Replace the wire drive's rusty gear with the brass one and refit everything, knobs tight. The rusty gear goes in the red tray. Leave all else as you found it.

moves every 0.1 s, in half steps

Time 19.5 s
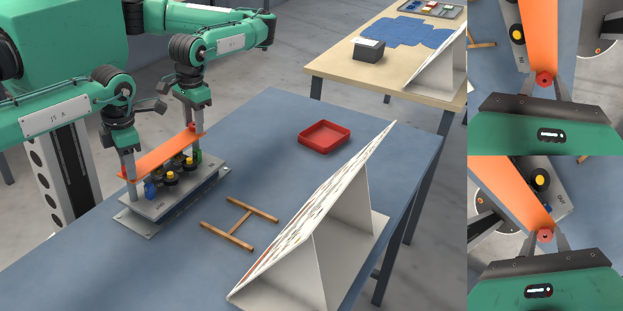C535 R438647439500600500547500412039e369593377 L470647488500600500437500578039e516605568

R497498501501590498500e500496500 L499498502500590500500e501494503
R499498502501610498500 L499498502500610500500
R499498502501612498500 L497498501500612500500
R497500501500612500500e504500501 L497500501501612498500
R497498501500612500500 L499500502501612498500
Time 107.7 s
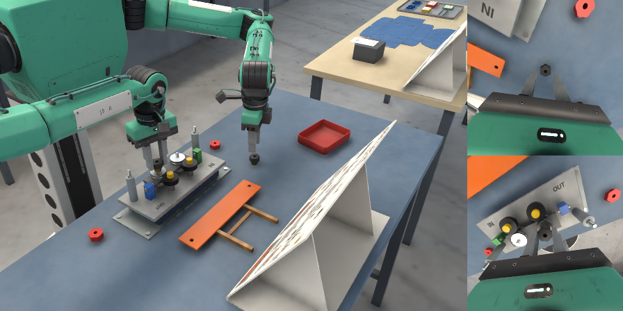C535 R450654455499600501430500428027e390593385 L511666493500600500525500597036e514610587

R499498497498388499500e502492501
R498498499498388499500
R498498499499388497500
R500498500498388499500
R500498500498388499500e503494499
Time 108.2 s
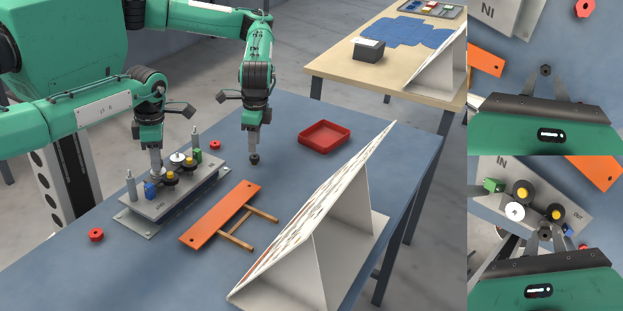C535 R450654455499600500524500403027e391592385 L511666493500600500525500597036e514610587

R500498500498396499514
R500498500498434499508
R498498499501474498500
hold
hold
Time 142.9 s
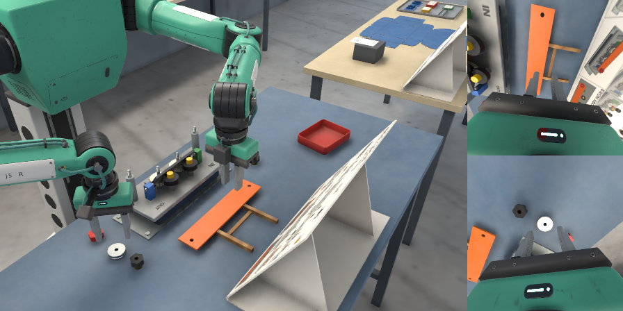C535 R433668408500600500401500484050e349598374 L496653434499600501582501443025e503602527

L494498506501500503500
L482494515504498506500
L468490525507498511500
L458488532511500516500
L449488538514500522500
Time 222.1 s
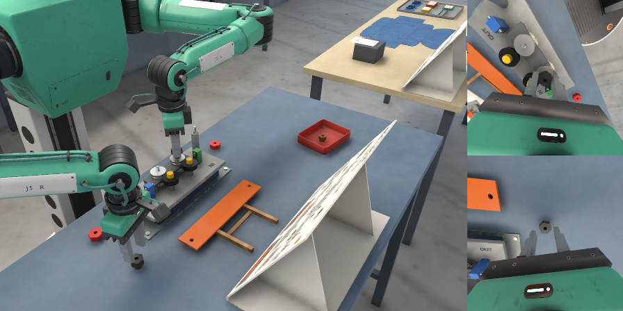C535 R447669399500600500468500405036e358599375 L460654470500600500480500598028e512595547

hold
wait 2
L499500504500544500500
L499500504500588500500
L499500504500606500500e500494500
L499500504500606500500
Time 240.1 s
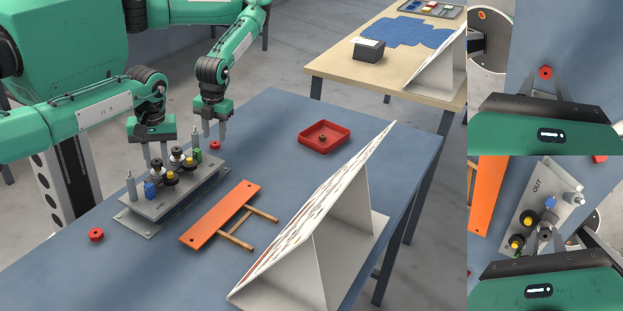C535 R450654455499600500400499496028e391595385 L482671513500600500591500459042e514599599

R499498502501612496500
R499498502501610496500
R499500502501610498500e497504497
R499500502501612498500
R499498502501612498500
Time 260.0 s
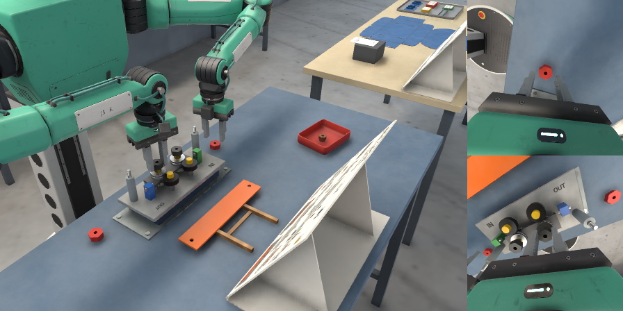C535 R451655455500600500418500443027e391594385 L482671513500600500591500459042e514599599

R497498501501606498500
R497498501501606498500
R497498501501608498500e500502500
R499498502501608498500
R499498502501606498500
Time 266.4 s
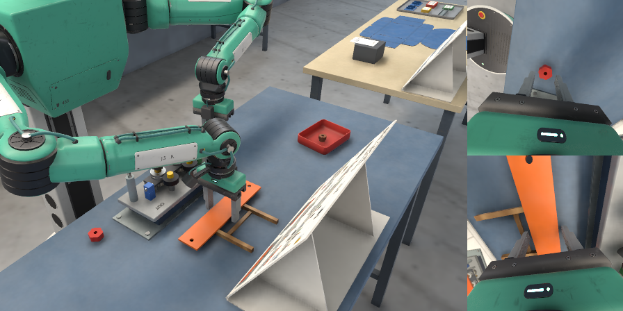C535 R491678438500600500417500556068e408609398 L482671513500600500591500459042e514599599

hold
R498498499500500500476
hold
hold
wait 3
R497484501
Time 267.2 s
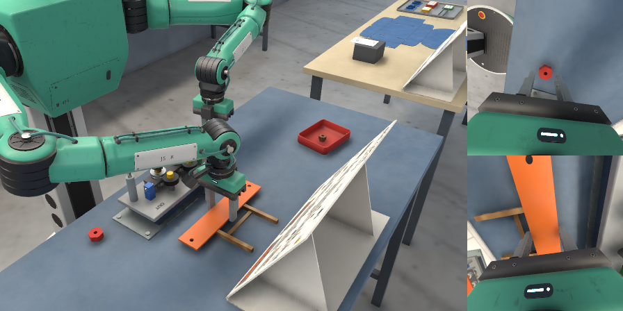C535 R491678438500600500417500556055e408609398 L482671513500600500591500459042e514599599

R497464501
R495430503
R487402506e499448491
R473382516e492440487
R458380526e486440485
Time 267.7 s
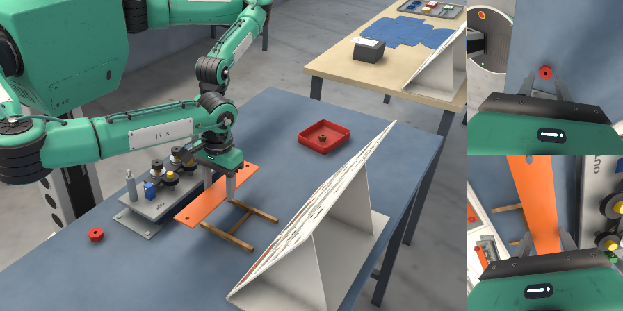C535 R489659440500600500417500556055e407599395 L482671513500600500591500459042e514599599

R435398544e479454480
R413424558e473466480
R399456570e471478480
R393484574
R402496566
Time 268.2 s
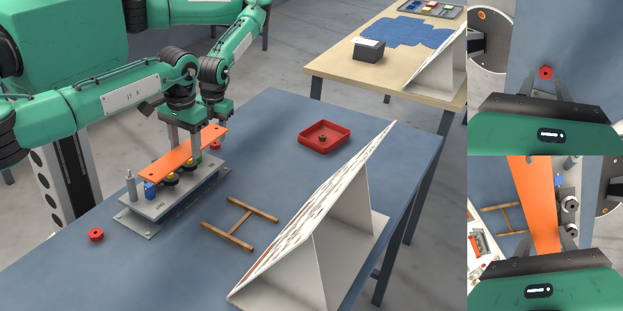C535 R467643455501600500417501556055e400591390 L482671513500600500591500459042e514599599

R418502555
R448504537
R472506520
R486506510
R492504506
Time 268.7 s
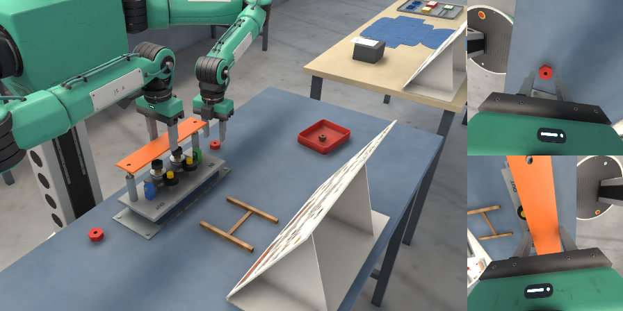C535 R454644463500600500417500556055e398592389 L482671513500600500591500459042e514599599

R495500503
hold
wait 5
R496498499
R495502496501500498500
R496506494
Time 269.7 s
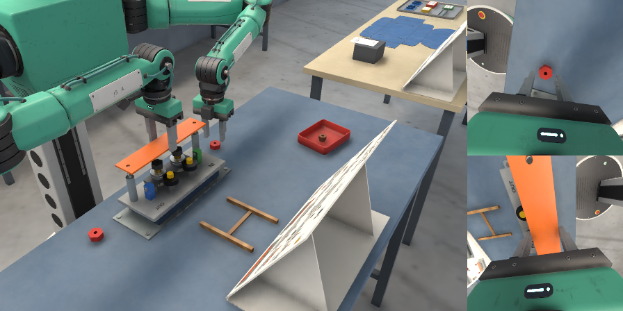C535 R454645463500600500417500556055e398592389 L482671513500600500591500459042e514599599

R497508497
R498508499
R497508501
R497510501
R497510501
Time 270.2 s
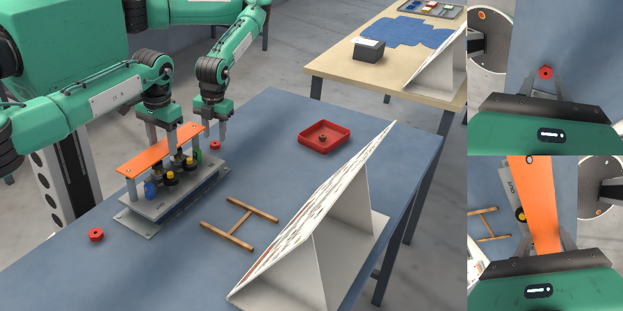C535 R454648463500600501417500556055e398594389 L482671513500600500591500459042e514599599

R498508499
R498508499
R498510499
R498510499
R497510501
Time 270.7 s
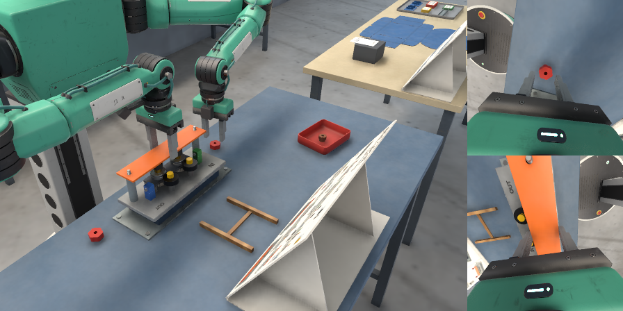C535 R454650463500600500417500556055e398595389 L482671513500600500591500459042e514599599

hold
R498498499
R498498499500500500500
hold
hold
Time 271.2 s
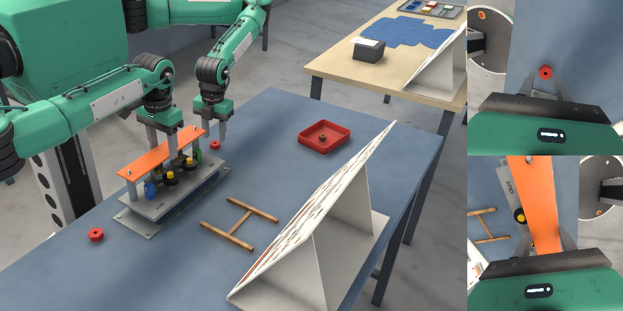C535 R454650463500600500417500556055e398596389 L482671513500600500591500459042e514599599

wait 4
R497496501
hold
R496496501
hold
hold
hold
R498502499
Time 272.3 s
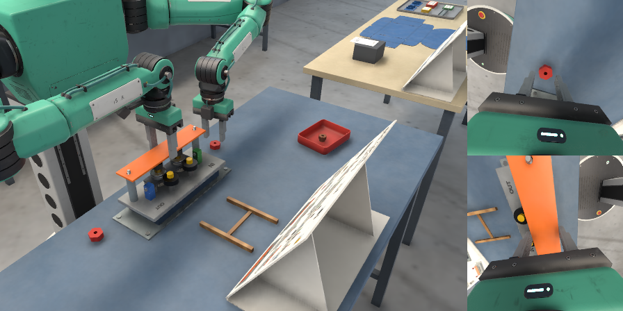C535 R454650463500600500417500556055e398595389 L482671513500600500591500459042e514599599

R498504499
R497504501
R497504501
R497504501
hold
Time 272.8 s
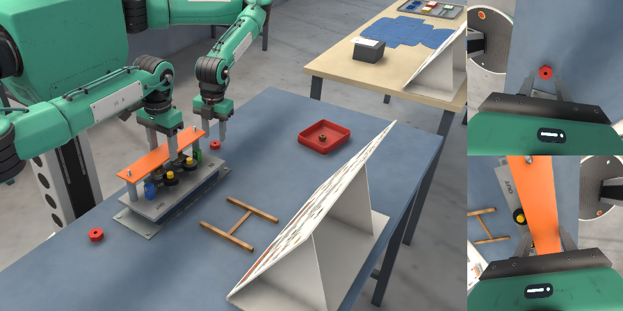C535 R454651463500600500417500556055e398596389 L482671513500600500591500459042e514599599

hold
R498502499500500500514
R498502499500500500513
hold
hold
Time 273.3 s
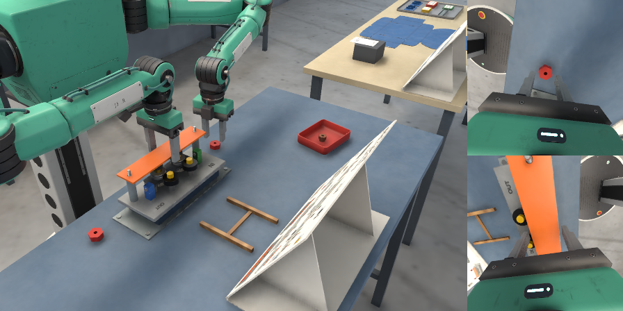C535 R454652463500600500417500556068e398597389 L482671513500600500591500459042e514599599

R497494501
R496482501
R496466499
R493448496
R484442484500494500500
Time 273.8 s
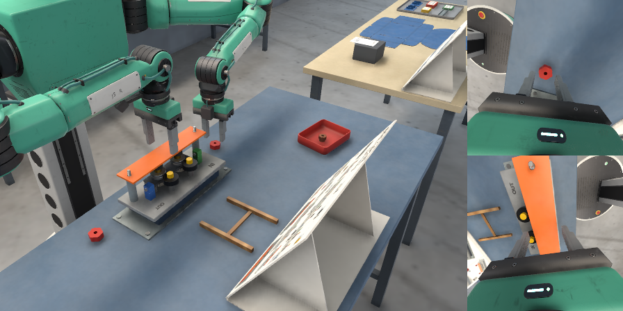C535 R453644462500600500417500556068e397593389 L482671513500600500591500459042e514599599

R465456461500482500500
R446476435500466500500
R429490415500446500500
R420498406498432499474e373502451
R417504403497426501500
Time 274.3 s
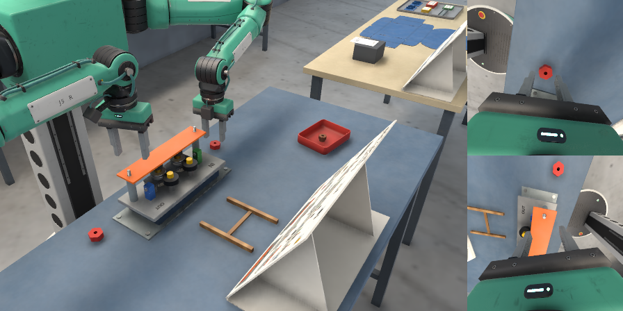C535 R437639443501600500401501515047e375591378 L482671513500600500591500459042e514599599

R418512403497424501500
R421532408499424502500
R429554417499424502500
R444580435497426501500
R461598453497434501500e435532504
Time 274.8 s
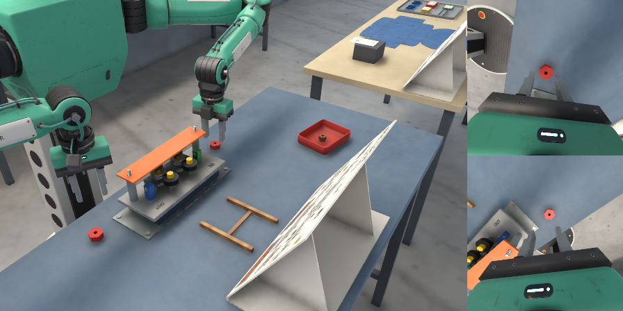C535 R420654421501600500413501450042e342598374 L482671513500600500591500459042e514599599

R478602476497454501500e469532504
R491588489498474499500e489526503
R497560497
R497530501500498500500
R497514503
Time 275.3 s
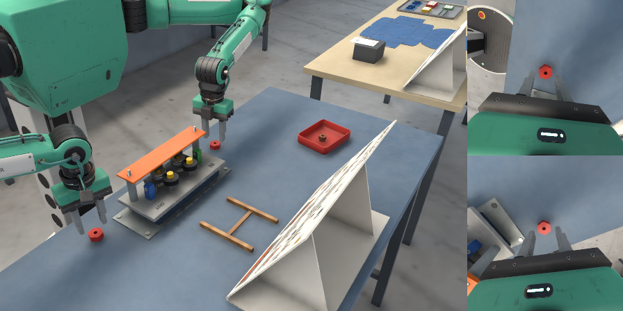C535 R418671419500600500423500436042e337604375 L482671513500600500591500459042e514599599

R499508502
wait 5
R497498501
hold
hold
hold
hold
R499498502
hold
hold
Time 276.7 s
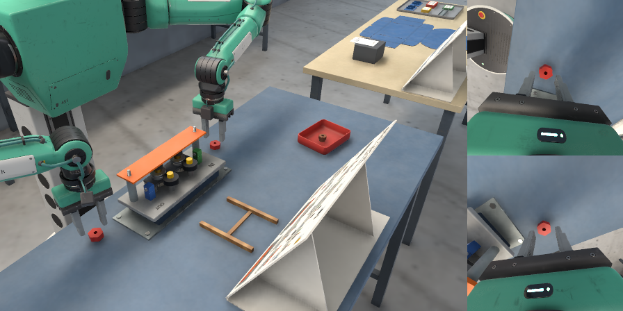C535 R418671419500600500423500436042e337604375 L482671513500600500591500459042e514599599

R501514504 L499516502
R502532507 L502532501
R503538505 L502538501
R501532503 L500534500
R499518502 L497520501
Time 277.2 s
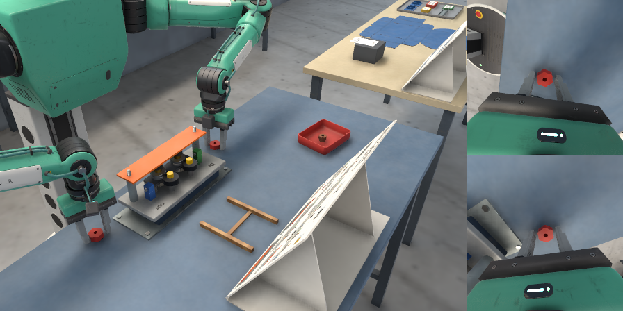C535 R419679420500600500423500436042e339607375 L482679513500600500591500459042e513602598

hold
hold
R497498501500500500477 L499498502500500500477
hold
hold
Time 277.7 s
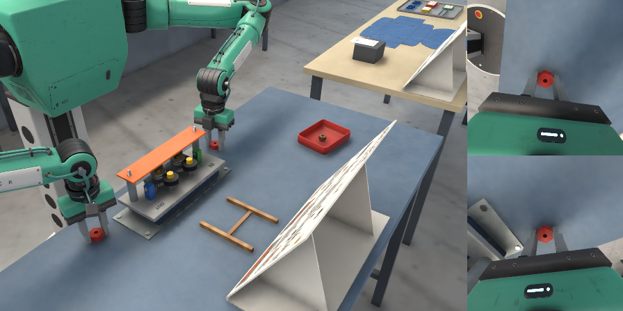C535 R418679420500600500423500436032e339608375 L482680513500600500591500459031e513603598

hold
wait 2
R499486502 L497484501
R499468502 L497468501500492500500
R499440502 L497444501500466500500
R499416502500494500500 L498428499500434500500e501474503
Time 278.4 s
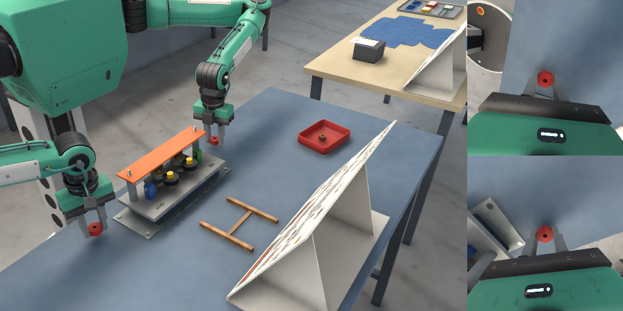C535 R419673420500600500423500436032e338605375 L482673513500600500595500469031e513601599

R503396505500464500500 L497422497498410499500e502466501
R507390511500432500500e516456497 L495426496498398499500
R518392521499412502500e535456495 L494430494499392502500
R531404534499402502500e558460496 L494430487499390502500
R546434551499400502500e585474499 L491432484499392502500
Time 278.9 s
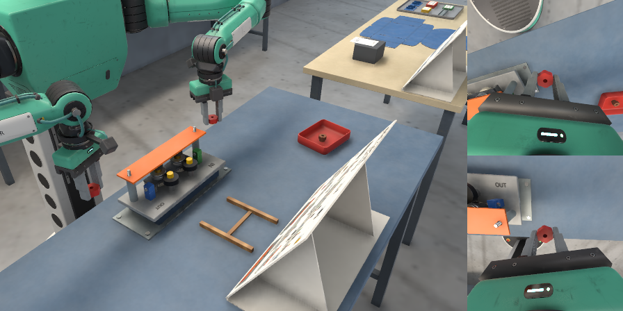C535 R422646424500600500473500404032e344595374 L481654511500600500583500556031e514592598

R561460565500404500500 L489432477500392500500
R563484565500420500500 L483442469500390500500
R554496558500442500500 L478450459499390502500
R534504539501468498500 L473468449497392501500
R516506520 L470484439498394499500e504480423
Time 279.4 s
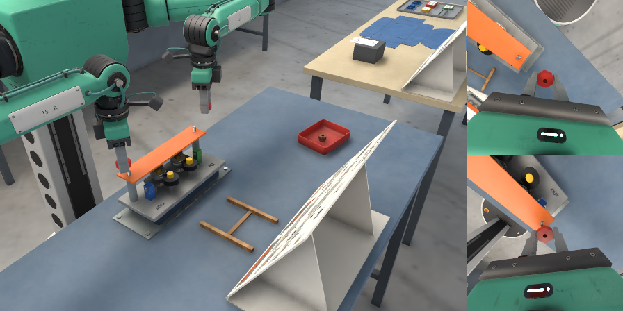C535 R436642438500600500535500406032e367593376 L477640502500600500499500600031e516586586

R506504508 L465498434500406500500e503486417
R501502504 L466502436498424499500e499490422
L477508456498456499500
L488512479498484499500
R499498504 L496512494499496502500
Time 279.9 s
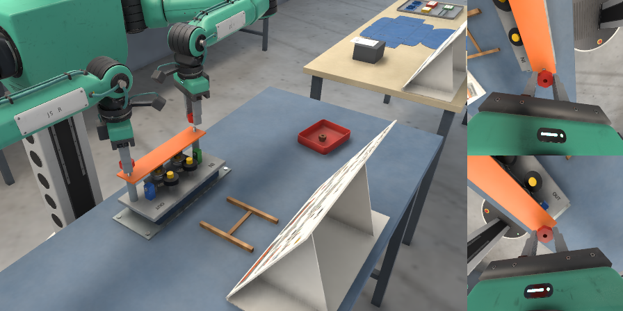C535 R437643439501600500535500406032e369594377 L470642488500600500446500584031e516583570

L498506499
L498502499
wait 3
R499498502
hold
hold
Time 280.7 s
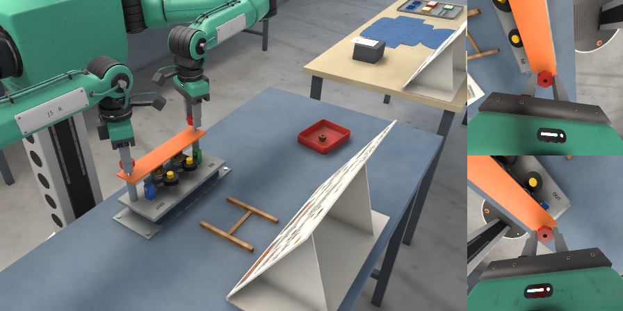C535 R437643439501600500535500406032e369594377 L470643488500600500446500584031e516584569

hold
hold
hold
L499498504
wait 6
R497500501 L500500500
R497502503 L500502500
R497506503 L500506500
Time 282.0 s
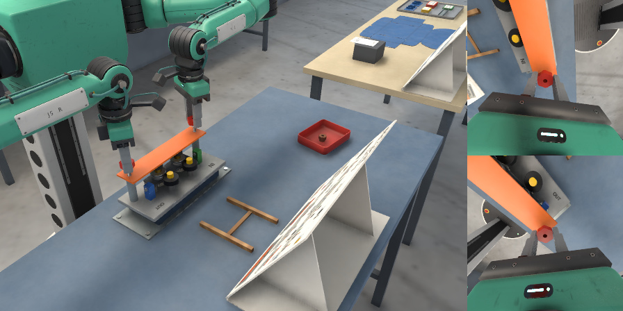C535 R437643439501600500535500406032e369594377 L471643488500600500446500584031e516585569

R499508504e504496501 L500508500
R499508502e505498504 L499508502
R499506502 L499506502
R497506501 L499506502
R497506501 L499508502
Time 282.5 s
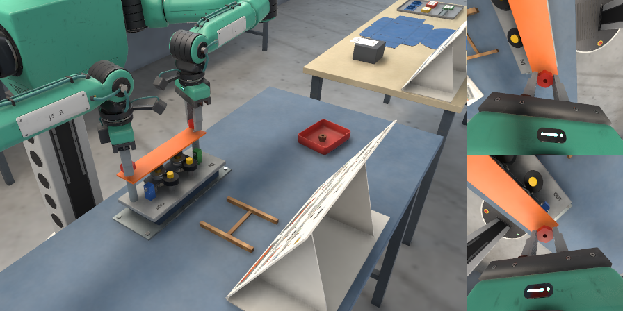C535 R437645439501600500535500406032e369594377 L471646488499600500446499584031e516586569

R499506502 L499508502499500497500
R499508502 L499508502
R499506502
L499502502
hold
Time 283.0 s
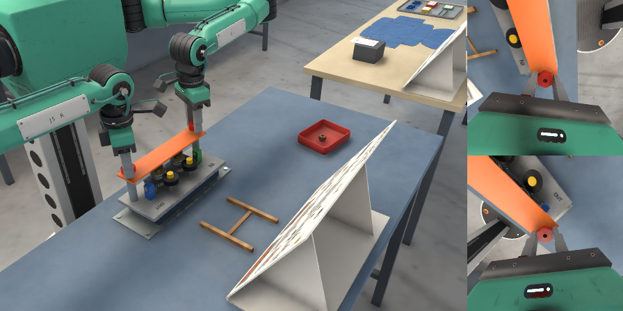C535 R437647439500600500535500406032e369595377 L471647488500600500446500584031e516586569

hold
R497502501500546500500 L499502502500546500500
R497502501500592500500 L499502502500592500500
R497502501500614500500e504498501 L499502502500614500500
R497502501500616500500 L499502502501616498500e501504503
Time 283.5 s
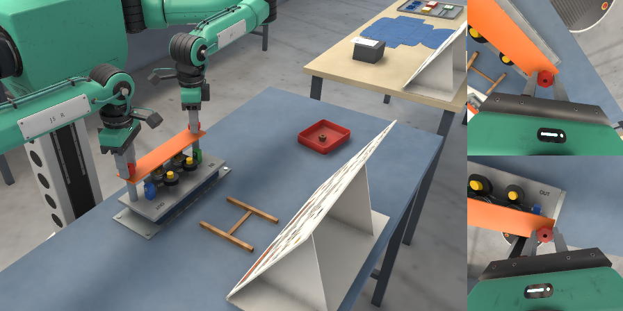C535 R437647439500600500474500404032e369595377 L471647488500600500506500600031e516588569

R497502501500616500500 L499502502501616498500
R497502501501616498500 L499502502501616498500
R498502499501616498500 L499502502501616498500e500502500
R498502499501616498500 L499502502501616498500
R498502499501616498500e498500499 L499502502501616498500
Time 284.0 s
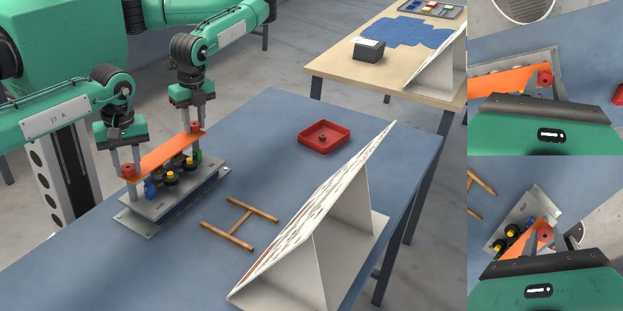C535 R437647440500600500403500474032e370596377 L471647488499600500589501545031e516588569

R498502499501616498500 L499502504501616496500
R498502499501616498500 L499502504501616496500
R496502499501616498500 L501502504501616496500
R496502499501616498500e496500499 L501502503501614496500e501504498
R496502499501616498500 L501502503501614496500
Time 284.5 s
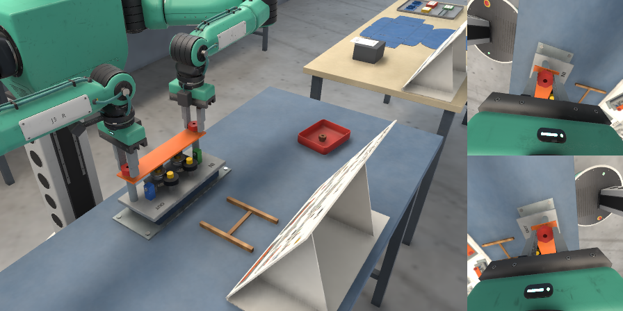C535 R438647439500600500429500570032e369596377 L470647488499600500584501446031e516589569

R496502501501616498500 L501502503499616496500e500500500
R496502501500616500500 L501502503499616496500
R496502501500616500500 L501502503499616496500
R496502501500616500500e502498501 L501502503499616497500e499502497
R496502501500616500500 L501502503499616497500
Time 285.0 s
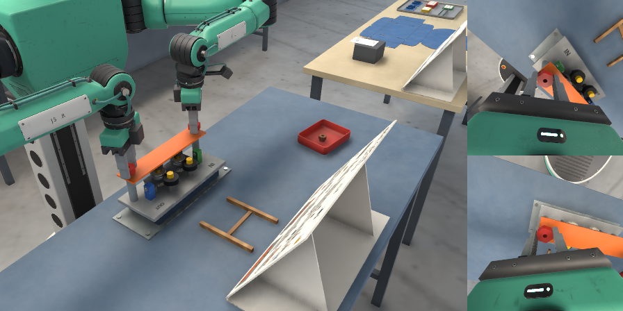C535 R438647439500600500525500597032e369596377 L470647488499600500495500400031e516589569

R496502501500616500500 L501502503499616497500
R496502501500616500500 L501502503499616497500e499500502
R495502503501616498500e496504499 L502502501499616497500
R495502503501616498500 L502502501499616497500
R495502503501616498500 L502502501499614497500
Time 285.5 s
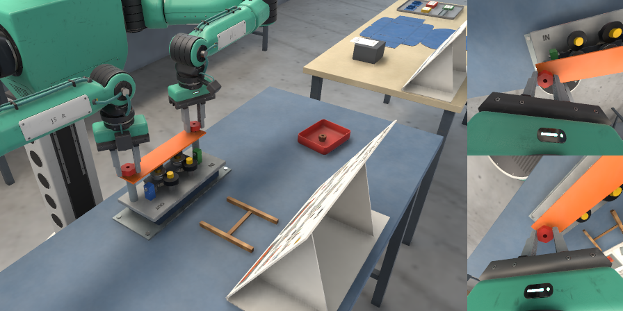C535 R438647439500600500596500527032e369596377 L470647488499600500411500454031e516589569

R497502503501616498500e500502500 L502502501499614497500
R497502503501608498515 L500502500499608497515
R497502503501570498507 L500502500499570497508
R497500501501528498500
hold
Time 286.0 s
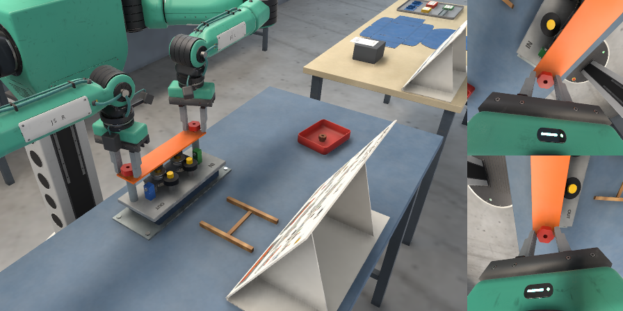C535 R437648439500600500594500465039e369597377 L471648488500600500401500514039e516590569

L499498504500500500500
hold
R499498502
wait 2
R499498502500454500500 L497498501500456500500
R499498502500410500500e502496501 L497498501498412499500
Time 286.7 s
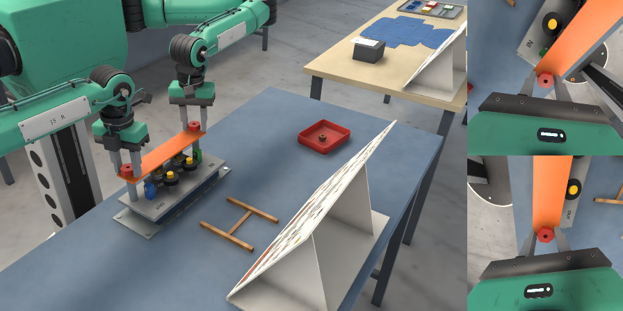C535 R437647439500600500597500477039e369597377 L471648488500600500400500503039e516590569

R497498501499392502500 L497498501498392499500
R497498501497390501500 L499498502497390501500e499498502
R499498502498388499500 L499498502499388502500
R499498502500388500500e500498500 L499498502500388500500
R499498502499390502500 L498498499500390500500
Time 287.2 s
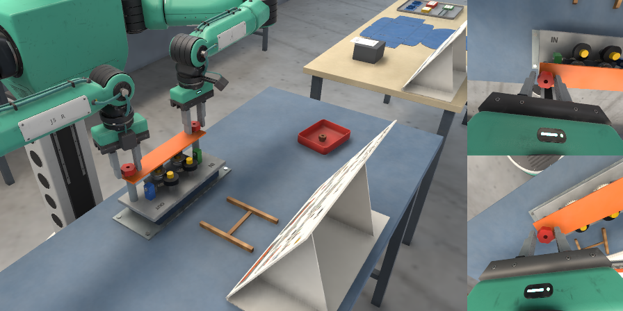C535 R437647439500600500572500570039e369596377 L471648488500600500444500417039e516590569

R497498501499390502500 L497500501498390499500
R497500501500388500500 L499500502498390499500
R499498502500388500500e502496501 L499498502499390502500e499496497
R499498502498390499500 L497498501499390502500
R499498502497390501500 L499498502500390500500
